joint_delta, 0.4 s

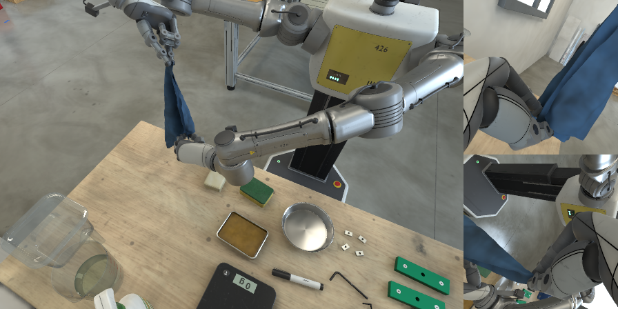R joints 60 89 -18 86 149 -115 -138, 512 -430 393, 44 63 -64, -90 33 -29, 0, tips 17 43 135, 18 54 135, 7 48 68, -11 47 60. L joints 103 -3 -101 43 -161 -38 -26, 539 -397 152, -68 -57 -47, -60 79 -9, 0, tips 17 -42 134, 17 -59 136, 7 -47 81, -11 -43 72. Torso joints 737. Camera 948 -49 759, -54 -26 -80, -44 90 1

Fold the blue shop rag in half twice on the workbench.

R500500500500500500500501t505538481i507466481m500500500r500499500 Lt501494501i501506499m500500500r501500500
